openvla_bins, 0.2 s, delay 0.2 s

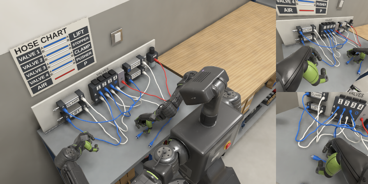R 18 215 1372, -27 87 41, -72 -47 51, 15, tips 17 26 107, 17 68 108, 6 44 74, -10 41 66, -22 39 60. L -194 237 1154, 63 29 72, 46 61 -64, 14, tips 17 -26 106, 17 -68 108, 6 -43 74, -10 -40 66, -22 -39 60. Base. Camera 1147, -4 -71 -70

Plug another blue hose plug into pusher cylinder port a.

125 137 134 128 128 128 39 128 128 128 128 128 128 128 128 128 128 128 128 128 128 128 128 128 128 128 128 128 39 128 128 128 128 128 128 128 128 128 128 128 128 128 128 128 128 128 128
